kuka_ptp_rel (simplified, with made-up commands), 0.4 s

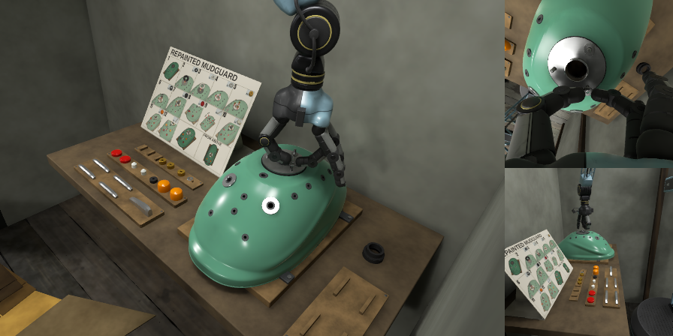R joints -12 62 -36 103 59 37 1, 690 -164 215, 0 0 -100, 50 -87 0, 9, tips 0 -18 158, 30 100 174, 0 14 160, -30 101 174. Torso joints 763. Base. Camera 148 -490 626, 64 52 -57, 66 -74 7

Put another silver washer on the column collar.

PTP_REL {A1 0.05, A2 0.39, A3 0.09, A4 -0.29, A5 0.23, A6 -0.04, A7 -0.05}
GRIP(0.0)
